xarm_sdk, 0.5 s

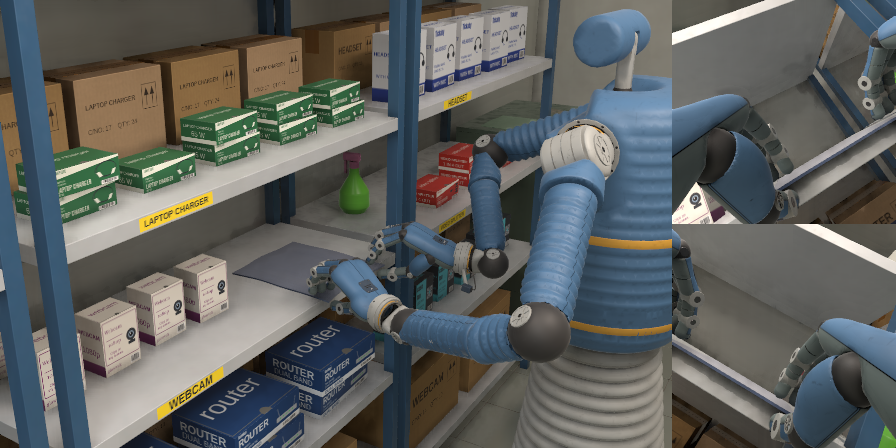R 581 161 1011, 80 17 -57, 56 11 82, 25, tips 27 50 197, 37 100 199, 7 102 199, -22 104 194. L 582 393 1011, 78 -26 -57, -54 18 -82, 27, tips 27 -49 197, 37 -101 199, 7 -103 199, -22 -104 194. Camera -465 1968 1893, 52 -78 -34, -84 -55 -1
right.set_servo_cartesian([581.5, 160.9, 1010.7, 124.7, -0.2, 101.7])
right.set_gripper_position(139)
right.move_thumb(26.6, 50.1, 196.6)
right.move_index(37.0, 100.4, 199.0)
right.move_middle(7.1, 101.6, 198.8)
right.move_ring(-21.7, 104.0, 193.7)
left.set_servo_cartesian([582.2, 393.3, 1010.9, -124.9, -0.3, -108.4])
left.set_gripper_position(148)
left.move_thumb(26.8, -49.2, 196.6)
left.move_index(37.0, -101.1, 198.9)
left.move_middle(7.3, -102.8, 198.8)
left.move_ring(-21.9, -104.2, 193.9)

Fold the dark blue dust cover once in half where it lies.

right.set_servo_cartesian([581.4, 160.9, 1011.1, 125.1, -0.2, 101.8])
right.set_gripper_position(168)
right.move_thumb(26.0, 46.7, 197.3)
right.move_index(36.9, 103.1, 199.3)
right.move_middle(7.1, 103.1, 199.4)
right.move_ring(-21.7, 104.6, 193.8)
left.set_servo_cartesian([582.2, 394.0, 1011.0, -124.9, -0.2, -108.3])
left.set_gripper_position(170)
left.move_thumb(26.6, -46.1, 197.9)
left.move_index(37.0, -102.9, 199.7)
left.move_middle(7.3, -103.2, 199.4)
left.move_ring(-21.9, -103.6, 194.0)
